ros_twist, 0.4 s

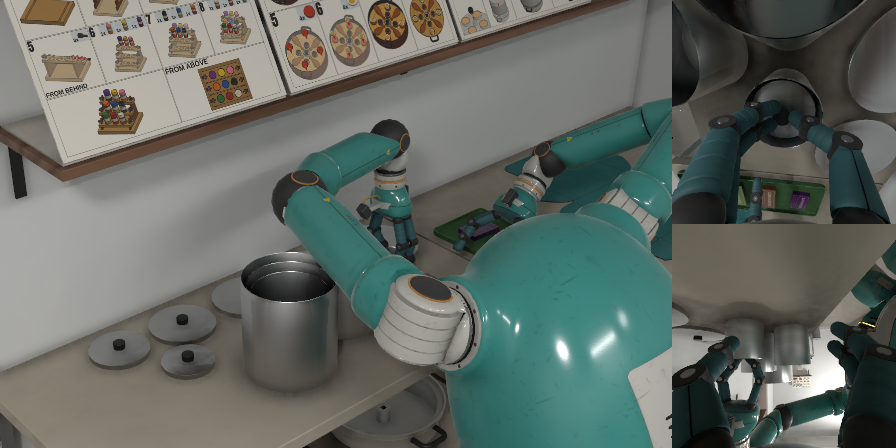R 375 -262 78, 0 77 -64, -100 0 0, 100, tips 0 -59 145, 12 58 147, -12 58 147. L 476 -111 93, -7 0 -100, 100 -1 -7, 10, tips 0 14 144, 12 -12 146, -12 -15 146. Base. Camera -751 1185 1110, 64 -60 -47, -68 -73 1

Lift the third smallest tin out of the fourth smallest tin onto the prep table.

right_twist: {linear: {x: 0.000, y: 0.000, z: 0.000}, angular: {x: 0.00, y: 0.00, z: 0.00}}
right_gripper: {position: 0.101}
right_thumb: {thumb_x: 0.000, thumb_y: 0.000, thumb_z: 0.000}
right_index: {index_x: 0.000, index_y: 0.000, index_z: 0.000}
right_middle: {middle_x: 0.000, middle_y: 0.000, middle_z: 0.000}
left_twist: {linear: {x: -0.001, y: 0.000, z: 0.016}, angular: {x: 0.00, y: 0.00, z: 0.00}}
left_gripper: {position: 0.000}
left_thumb: {thumb_x: 0.000, thumb_y: 0.000, thumb_z: 0.000}
left_index: {index_x: 0.000, index_y: 0.000, index_z: 0.000}
left_middle: {middle_x: 0.000, middle_y: 0.000, middle_z: 0.000}
cmd_vel: {linear: {x: 0.000, y: 0.000}, angular: {z: 0.000}}
